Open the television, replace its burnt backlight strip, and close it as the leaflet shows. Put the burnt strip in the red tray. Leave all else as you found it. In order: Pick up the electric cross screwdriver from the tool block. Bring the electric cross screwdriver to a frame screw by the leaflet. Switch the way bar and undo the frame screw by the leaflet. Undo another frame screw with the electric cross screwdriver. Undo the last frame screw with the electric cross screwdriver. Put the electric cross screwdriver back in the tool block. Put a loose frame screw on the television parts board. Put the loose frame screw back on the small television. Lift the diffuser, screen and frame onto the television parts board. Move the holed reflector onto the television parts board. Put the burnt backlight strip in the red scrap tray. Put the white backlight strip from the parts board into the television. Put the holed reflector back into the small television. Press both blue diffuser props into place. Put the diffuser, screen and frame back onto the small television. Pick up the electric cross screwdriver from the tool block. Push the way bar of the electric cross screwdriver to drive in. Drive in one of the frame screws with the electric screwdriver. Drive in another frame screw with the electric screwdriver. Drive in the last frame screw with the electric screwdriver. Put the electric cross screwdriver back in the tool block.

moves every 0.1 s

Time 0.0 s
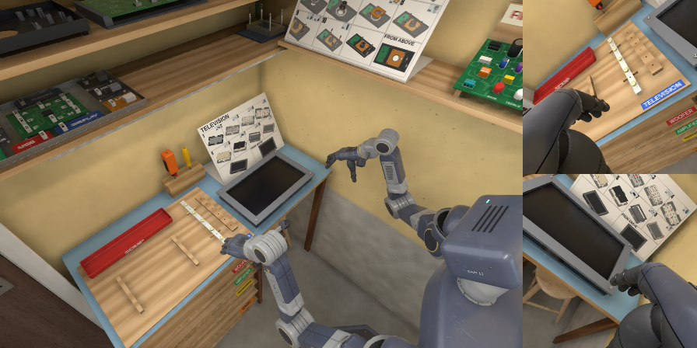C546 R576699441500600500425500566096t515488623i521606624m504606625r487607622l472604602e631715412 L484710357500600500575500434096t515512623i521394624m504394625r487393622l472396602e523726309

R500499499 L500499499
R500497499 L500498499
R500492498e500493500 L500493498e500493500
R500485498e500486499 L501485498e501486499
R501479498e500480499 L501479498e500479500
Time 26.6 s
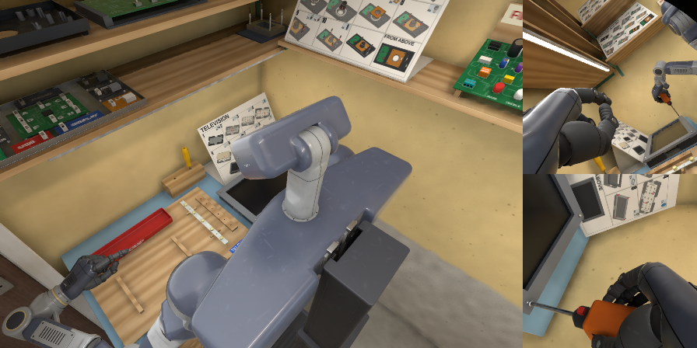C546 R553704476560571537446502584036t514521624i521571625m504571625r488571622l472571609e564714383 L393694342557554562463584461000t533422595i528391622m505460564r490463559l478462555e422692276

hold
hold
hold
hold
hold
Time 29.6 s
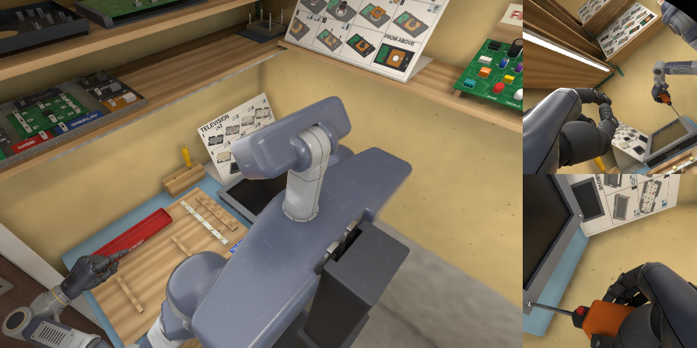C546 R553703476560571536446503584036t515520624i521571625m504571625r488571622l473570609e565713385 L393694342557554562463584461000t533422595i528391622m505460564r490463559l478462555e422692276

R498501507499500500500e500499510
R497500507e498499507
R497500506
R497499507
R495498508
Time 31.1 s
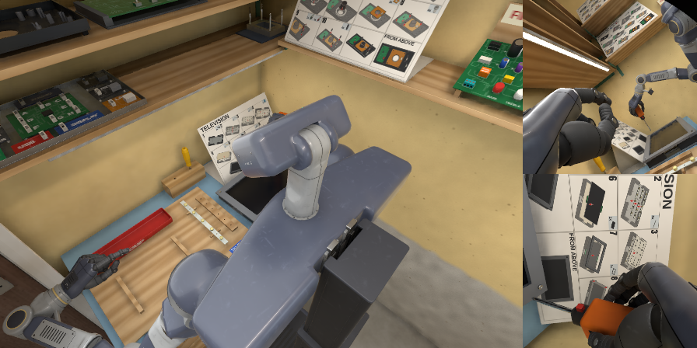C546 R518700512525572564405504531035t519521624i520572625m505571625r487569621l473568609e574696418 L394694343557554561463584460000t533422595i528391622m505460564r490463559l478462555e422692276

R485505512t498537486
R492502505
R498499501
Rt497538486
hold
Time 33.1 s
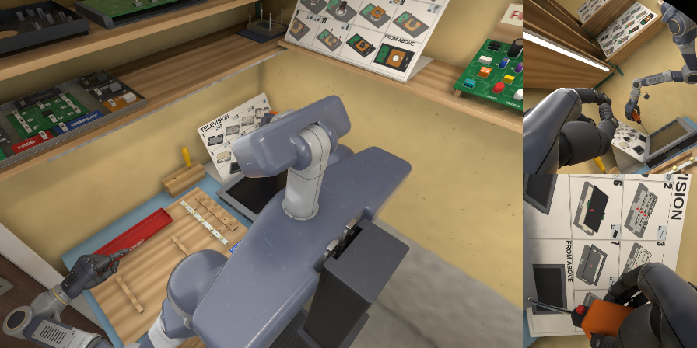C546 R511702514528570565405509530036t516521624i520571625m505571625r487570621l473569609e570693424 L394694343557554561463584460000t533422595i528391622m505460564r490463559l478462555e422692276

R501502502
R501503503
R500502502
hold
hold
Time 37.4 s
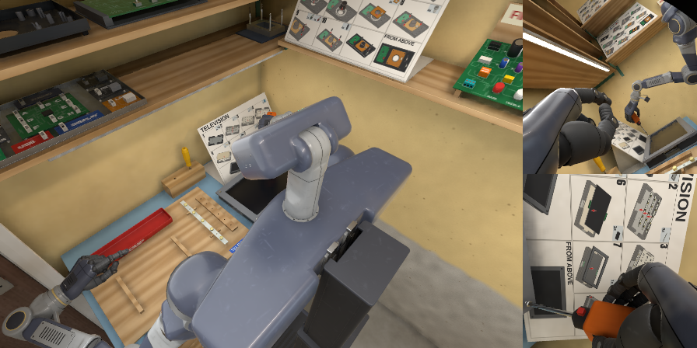C546 R509704515527569567405508530036t513520624i521570625m504571625r487571621l472570610e568694423 L393694342557554562463584461000t533422595i528391622m505460564r490463559l478462555e422692276

R503510501
hold
hold
R503510500
hold
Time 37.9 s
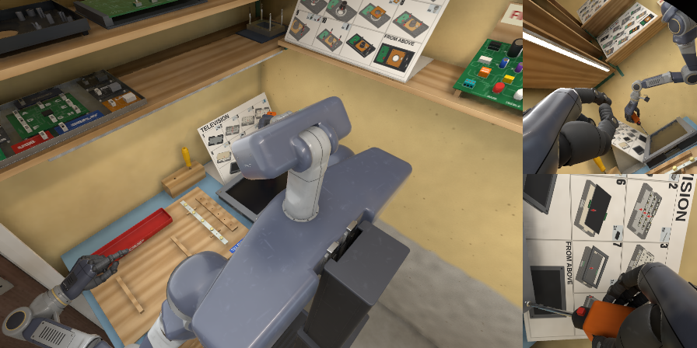C546 R509704516527569567405509530036t513520624i521570625m504571625r487571621l472570610e568694423 L393694342557554562463584461000t533422595i528391622m505460564r490463559l478462555e422692276

hold
hold
Rt507539486r500497500
hold
hold
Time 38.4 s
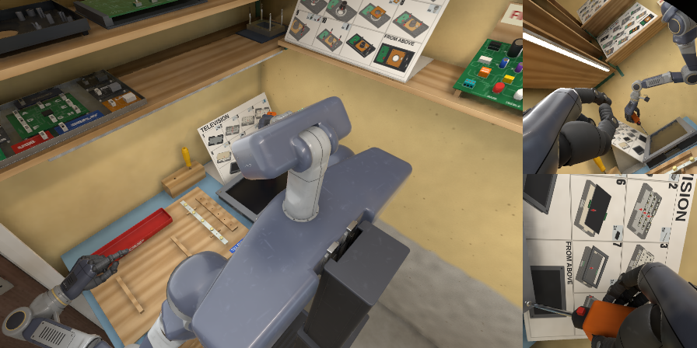C546 R509704515528569567405509530036t514520624i521571625m504571625r487571621l472570610e568694424 L393694342557554562463584461000t533422595i528391622m505460564r490463559l478462555e422692276

R503510500
hold
hold
hold
hold
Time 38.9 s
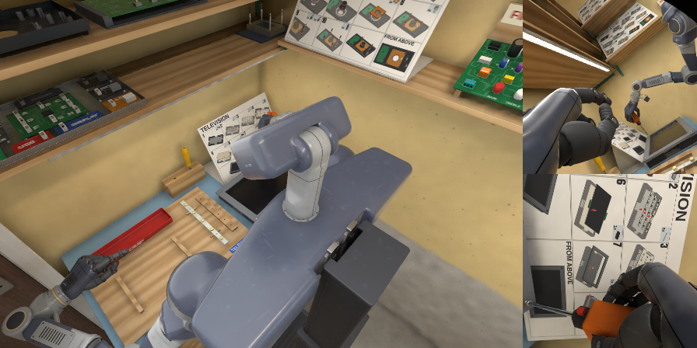C546 R509704515528569567405509530036t514520624i521571625m504571625r487571621l472570610e568694424 L393694342557554562463584461000t533422595i528391622m505460564r490463559l478462555e422692276

hold
hold
hold
hold
hold
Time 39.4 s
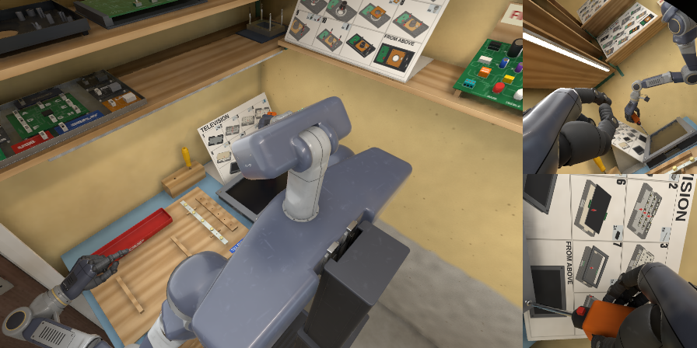C546 R509704515528569567405509530036t515520624i521571625m504571625r487571621l472570610e568694424 L393694342557554562463584461000t533422595i528391622m505460564r490463559l478462555e422692276

hold
hold
hold
hold
hold
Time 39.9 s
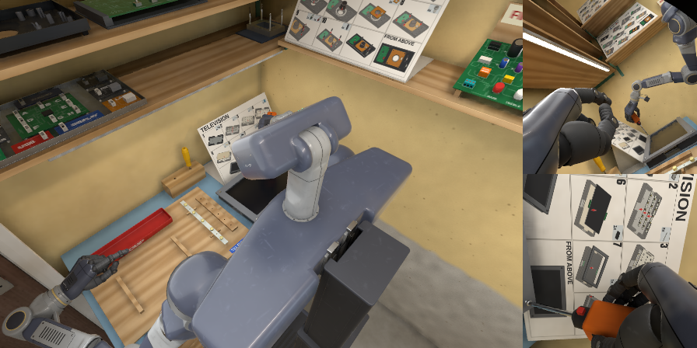C546 R509704515528569567405509530036t515520624i521571625m504571625r487571621l472570610e568694424 L393694342557554562463584461000t533422595i528391622m505460564r490463559l478462555e422692276

hold
hold
hold
hold
hold
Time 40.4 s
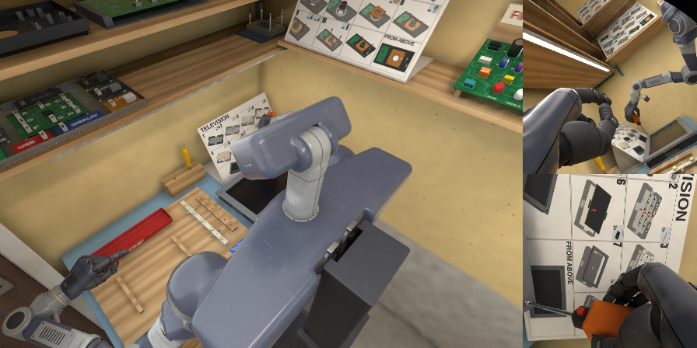C546 R509704515528569567405509530036t515520624i521571625m504571625r487571621l472570610e568694424 L393694342557554562463584461000t533422595i528391622m505460564r490463559l478462555e422692276

hold
hold
hold
hold
hold
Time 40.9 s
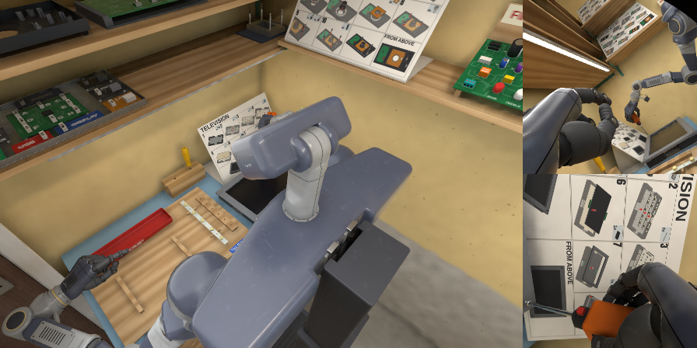C546 R509704515528569567405509530036t515520624i521571625m504571625r487571621l472570610e568694424 L393694342557554562463584461000t533422595i528391622m505460564r490463559l478462555e422692276

hold
hold
hold
hold
hold
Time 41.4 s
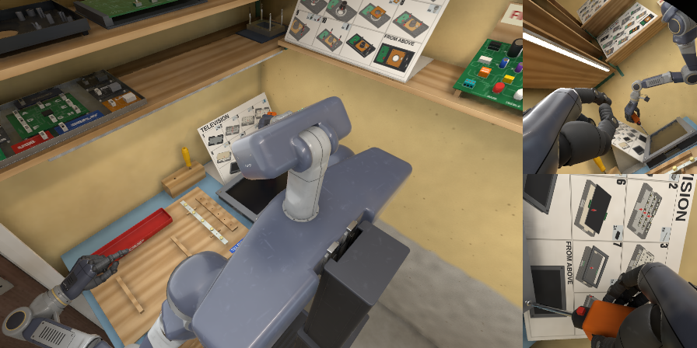C546 R509704515528569567405509530036t515520624i521571625m504571625r487571621l472570610e568694424 L393694342557554562463584461000t533422595i528391622m505460564r490463559l478462555e422692276

hold
hold
hold
hold
hold
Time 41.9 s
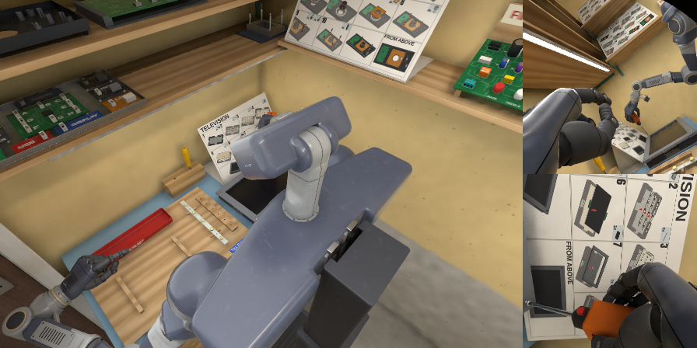C546 R509704515528569567405509530036t515520624i521571625m504571625r487571621l472570610e568694424 L393694342557554562463584461000t533422595i528391622m505460564r490463559l478462555e422692276

hold
hold
hold
hold
Rt507539486i499481495m500491498r500496500l501496499
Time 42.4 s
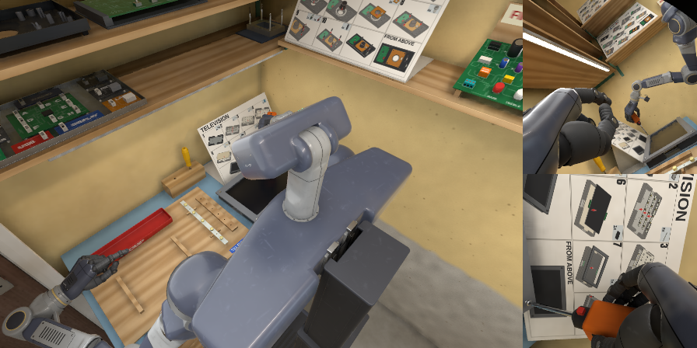C546 R509704515528569567405509530036t515520624i521571625m504571625r487571621l472570610e568694424 L393694342557554562463584461000t533422595i528391622m505460564r490463559l478462555e422692276

hold
hold
hold
Rm501491497r501495499
hold
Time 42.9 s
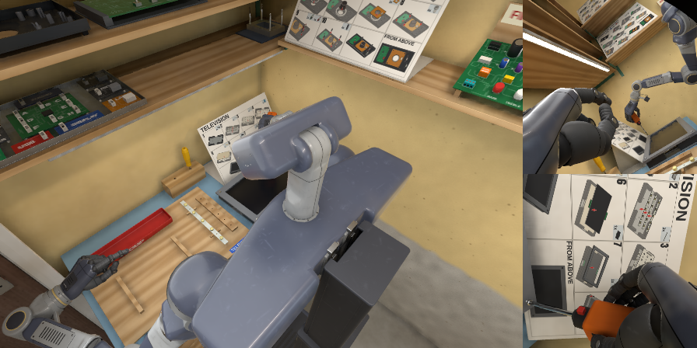C546 R509704515528569567405509530036t515520624i519571625m504571625r487570622l472569609e568694424 L393694342557554562463584461000t533422595i528391622m505460564r490463559l478462555e422692276

hold
hold
hold
hold
hold
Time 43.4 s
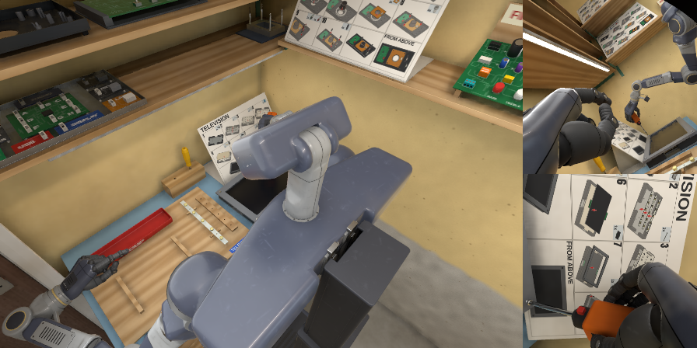C546 R509704515528569567405509530036t515520624i519571625m504571625r487570622l472569609e568694424 L393694342557554562463584461000t533422595i528391622m505460564r490463559l478462555e422692276

hold
hold
hold
hold
hold
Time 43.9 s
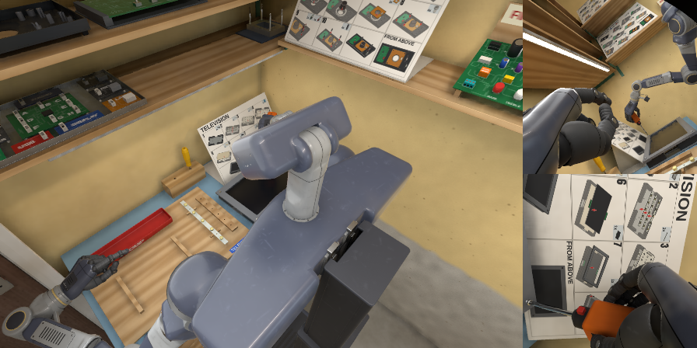C546 R509704515528569567405509530036t515520624i519571625m504571625r487570622l472569609e568694424 L393694342557554562463584461000t533422595i528391622m505460564r490463559l478462555e422692276

hold
Rt505539486
hold
hold
hold
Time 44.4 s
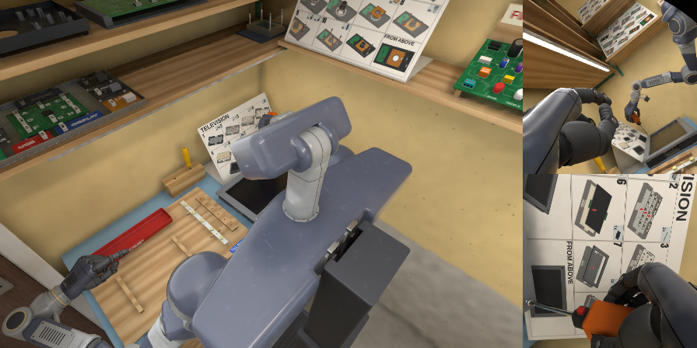C546 R509704515528569567405509530036t515520624i519571625m504571625r487570622l472569609e568694424 L393694342557554562463584461000t533422595i528391622m505460564r490463559l478462555e422692276

hold
hold
hold
hold
hold
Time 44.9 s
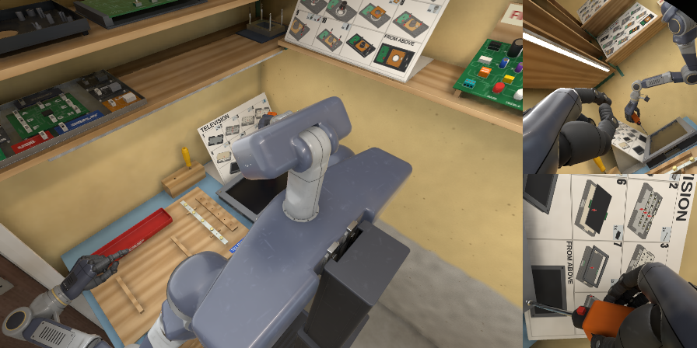C546 R509704515528569567405509530036t515520624i519571625m504571625r487570622l472569609e568694424 L393694342557554562463584461000t533422595i528391622m505460564r490463559l478462555e422692276

hold
hold
hold
R499504502
R496498503t504539486
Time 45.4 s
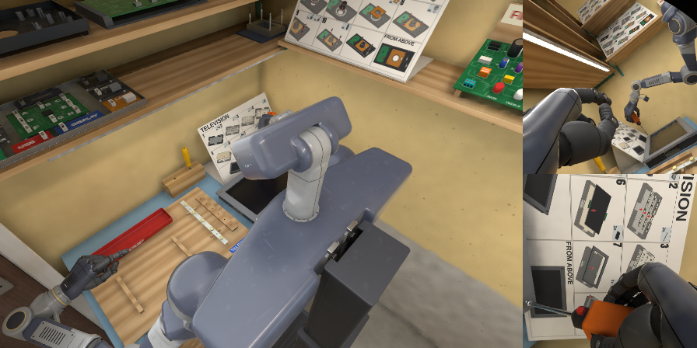C546 R509704516528570566405510530036t516520624i520571625m504571625r488570622l472569609e568693424 L393694342557554562463584461000t533422595i528391622m505460564r490463559l478462555e422692276

R495497503
R495497501
R494496500
R492496500
R489495502
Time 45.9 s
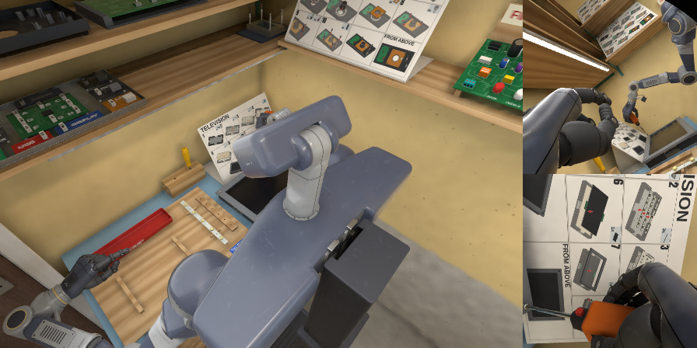C546 R507703517530571564406512531036t515519624i520570625m504571625r488571622l473570609e566691427 L394694342557554561463584460000t533422595i528391622m505460564r490463559l478462555e422692276

R486495501
R484492491501495502500
R484491478501490502500t501538487i501479494
R479490464501484502500
R473492454501479501500t499537486r500495499l500497499
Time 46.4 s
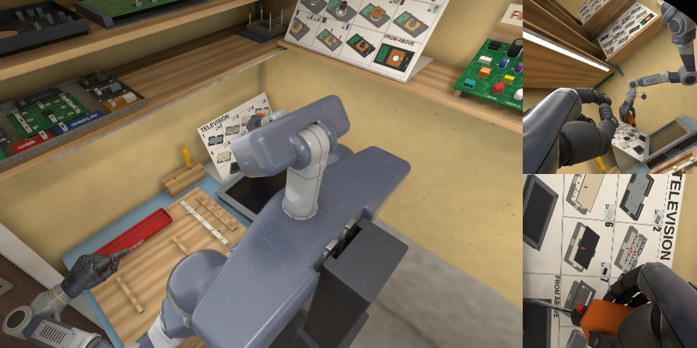C546 R495700507515571569401509512036t519521624i521572626m504571625r488569622l473568609e565692426 L394694343557554561463584460000t533422595i528391622m505460564r490463559l478462555e422692276

R468494449501476501500e505505492
R466496448500475501500
R467497448500475501500t498538486l500498500
R467498448500474500500
R467497448500474500500
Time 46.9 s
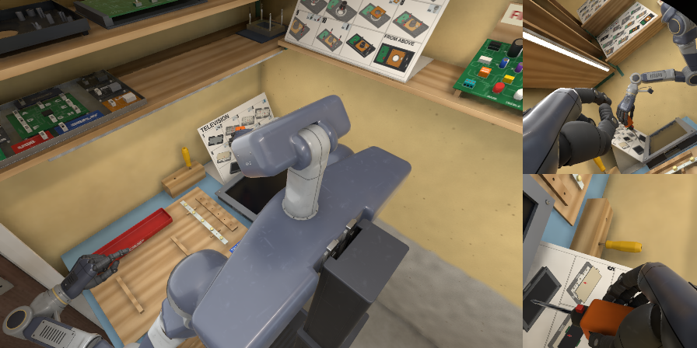C546 R475698479481570569406508466036t518521624i521572626m504571625r488569622l473568609e567696422 L393694343557554561463584460000t533422595i528391622m505460564r490463559l478462555e422692276

R468497448499474501500t497538486
R469499449499475501500e492497506
R470501451500476501500
R473502457500481500500
R478503466500487500500
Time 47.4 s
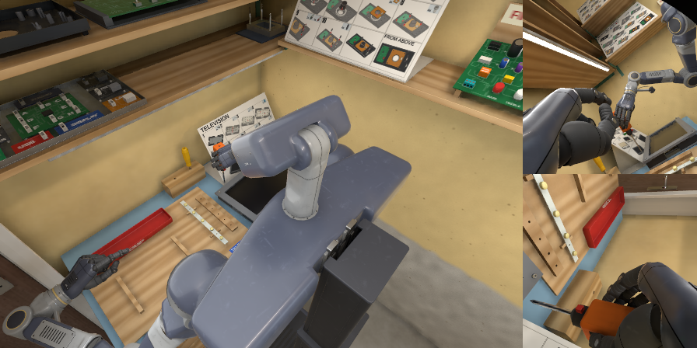C546 R458698453455570555428507431036t518521624i521572626m504571625r488569622l473568609e562696424 L393694342557554561463584460000t533422595i528391622m505460564r490463559l478462555e422692276

R484504475500493501500t496537486
R490505483
R496502492
R500500498
hold
hold
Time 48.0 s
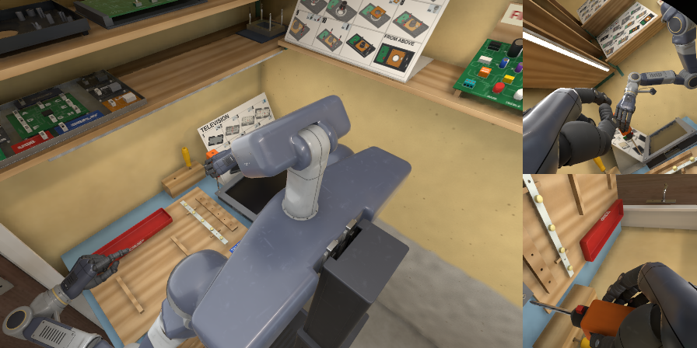C546 R453700447452570553430506429036t517520624i521571626m504571625r488570622l473568609e559697423 L393694342557554561463584460000t533422595i528391622m505460564r490463559l478462555e422692276

hold
hold
R502499499500500499500
R502499500
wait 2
R502498499t496538487r500494498
